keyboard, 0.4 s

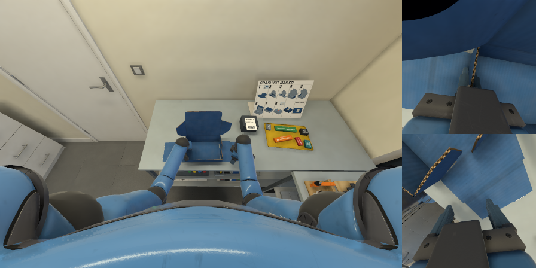R 229 864 355, -1 100 -1, 47 2 88, 77. L -109 888 448, -1 92 38, 100 0 2, 6. Base. Head 0 58. Camera 907, 0 85 53, 100 0 0

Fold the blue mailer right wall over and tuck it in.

R> d16 f1 w16 e15 z5 L> x6
